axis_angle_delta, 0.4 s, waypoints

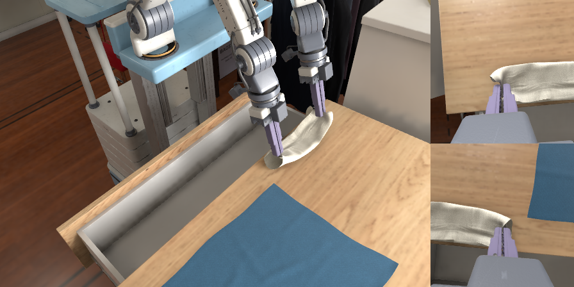R 746 -214 239, 26 3 -96, 0 -100 -3, 2. L 746 -25 237, 31 -3 -95, -1 -100 3, 3. Camera 1068 -703 842, -53 48 -70, 72 69 -7

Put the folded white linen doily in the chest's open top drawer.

right position: -7.9 -2.9 0.0; rotation: -0.14 0.99 0.01 14.9; gripper: 0.0
left position: -7.9 -2.9 0.1; rotation: 0.08 1.00 -0.01 17.9; gripper: 0.2
